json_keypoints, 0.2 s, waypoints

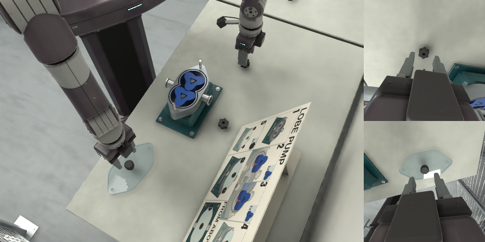R 449 -105 98, -1 0 -100, 51 -86 0, 50. L 254 375 57, 0 0 -100, 64 -77 0, 49. Base. Camera 852 -23 943, -46 11 -88, 38 92 -8
{"right": {"points": [449.4, -104.0, 218.2, 430.9, -74.7, 98.1, 466.7, -134.4, 98.2]}, "left": {"points": [253.4, 375.7, 176.9, 275.9, 348.8, 57.0, 231.9, 402.1, 56.7]}, "base": [0.0, 0.0, 0.000]}

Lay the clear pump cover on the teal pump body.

{"right": {"points": [451.1, -103.1, 200.4, 433.7, -73.6, 80.3, 469.4, -133.2, 80.6]}, "left": {"points": [253.1, 375.7, 176.9, 275.6, 348.6, 57.0, 231.5, 402.0, 56.7]}, "base": [0.1, 0.1, 0.000]}
